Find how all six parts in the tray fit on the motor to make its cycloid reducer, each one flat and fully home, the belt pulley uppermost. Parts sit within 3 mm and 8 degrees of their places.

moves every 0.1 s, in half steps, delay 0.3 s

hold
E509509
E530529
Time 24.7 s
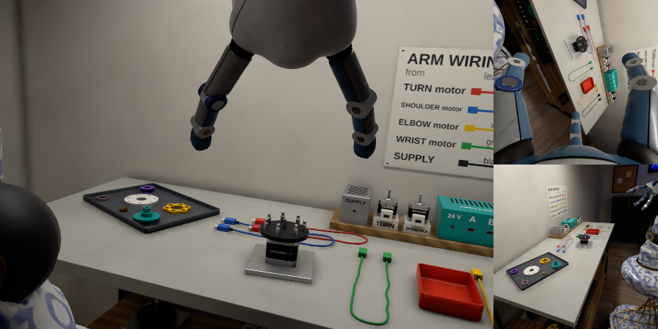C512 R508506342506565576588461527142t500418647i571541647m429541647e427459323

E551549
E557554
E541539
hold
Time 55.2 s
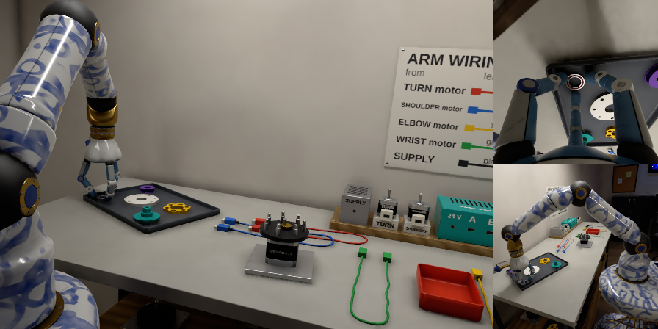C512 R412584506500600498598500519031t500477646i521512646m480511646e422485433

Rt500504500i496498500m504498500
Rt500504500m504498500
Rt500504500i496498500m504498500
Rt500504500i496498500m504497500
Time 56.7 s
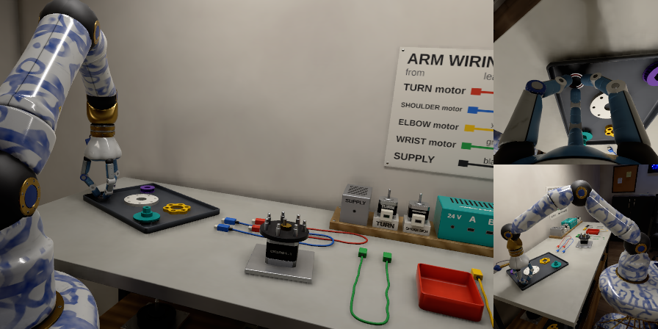C512 R412582506500600498598500519017t500485647i515509646m485508647e422485433

R576448449e538454446
R590456438500498500500
R598462430
R600468428498498500500
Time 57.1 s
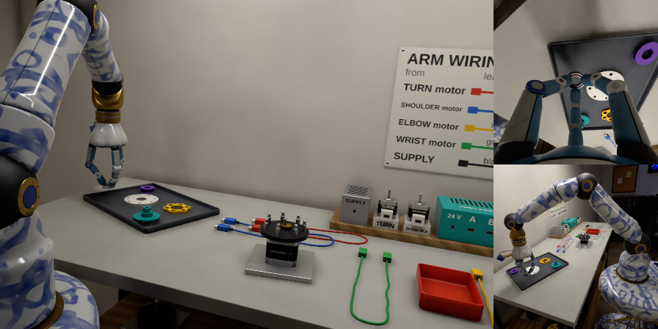C512 R418572501500600498598500519017t500485647i515509646m485508647e425478426

R604472429498496500500
R606476426498496500500
R602480427498496498500
R602482427498496498500
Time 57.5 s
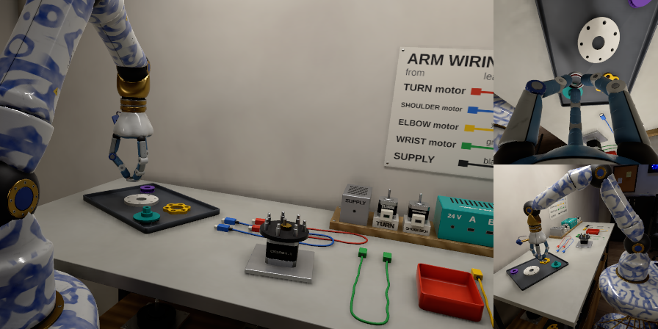C512 R438563487499600499598501521017t500485647i515509646m485508647e432468411

R606484426498496500500
R606486426498496500500
R604488427498496500500
R604488427498496498500
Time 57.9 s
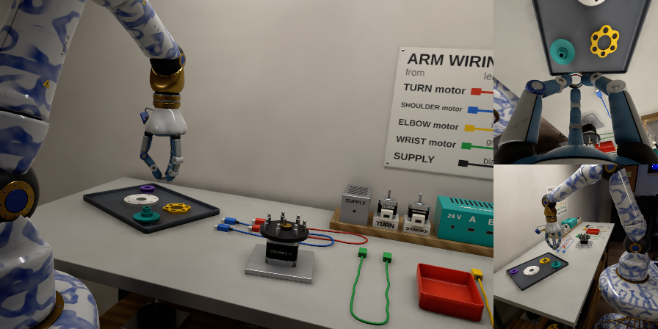C512 R461558471499600499597502524017t500485647i515509646m485508647e436463399

R604490427500496498500
R604492427
R602496429498496500500
R598498430
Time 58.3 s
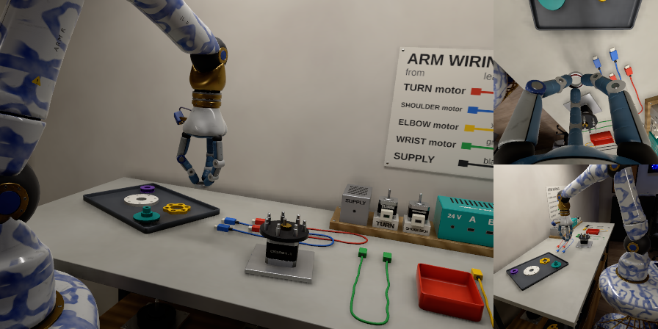C512 R483555454498600499596503527017t500485647i515509646m485508647e439461393

R593500435500498498500e541510490
R582502441500498498500
R566504453500498498500
R550508466500498498500
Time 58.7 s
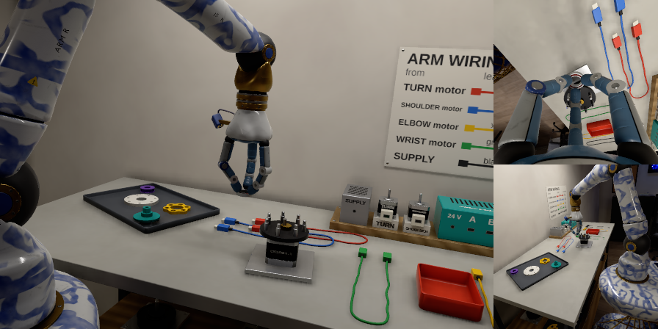C512 R505554438497600499596503529017t500485647i515509646m485508647e446463391

R532514477
R518516488
R506514497
R500508498
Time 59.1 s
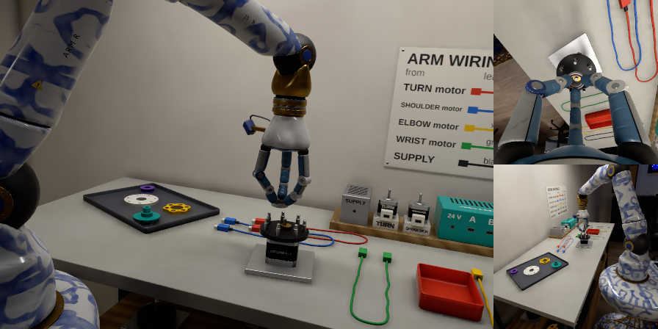C512 R520555427497600500595503531017t500485647i515509646m485508647e454465389

R500502500
hold
hold
hold
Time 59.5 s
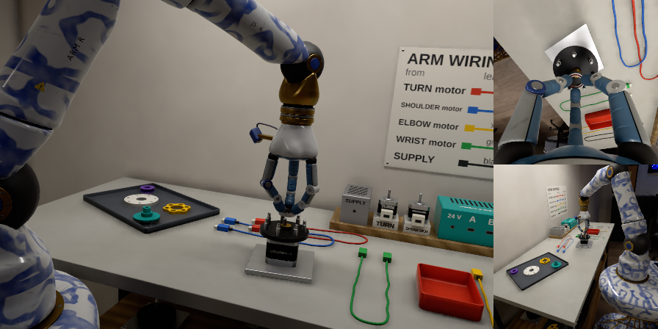C512 R522558425497600499595503531017t500485647i515509646m485508647e456466389

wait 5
R498504500
R498510500
R498514502498498500500
R500514502
R500512500500500500500
